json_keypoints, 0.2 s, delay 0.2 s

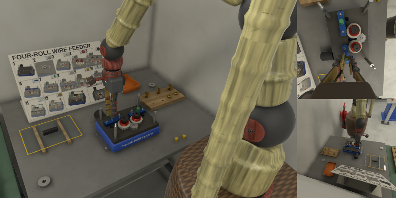R 524 174 120, 0 0 -100, -100 -4 0, 12. Base. Camera -198 441 726, 71 -42 -57, -46 -88 8
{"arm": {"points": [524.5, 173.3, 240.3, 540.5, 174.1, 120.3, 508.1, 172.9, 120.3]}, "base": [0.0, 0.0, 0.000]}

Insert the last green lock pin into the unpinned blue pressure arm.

{"arm": {"points": [524.2, 173.1, 225.3, 537.8, 173.8, 105.3, 510.3, 172.8, 105.4]}, "base": [0.2, -0.1, 0.000]}
